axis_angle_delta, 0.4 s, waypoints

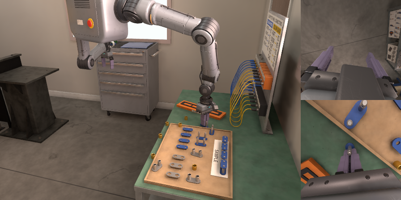R 284 -507 863, 0 0 -100, -96 28 0, 8. L 361 451 1007, 0 0 -100, 0 -100 0, 94. Base. Camera -777 -1092 1539, 66 63 -41, 68 -73 -2

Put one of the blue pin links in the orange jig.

right position: 0.4 0.0 3.7; rotation: -0.04 -0.07 1.00 0.5; gripper: 0.0
left position: 0.0 0.0 0.0
base: 0.0 0.0 0.0
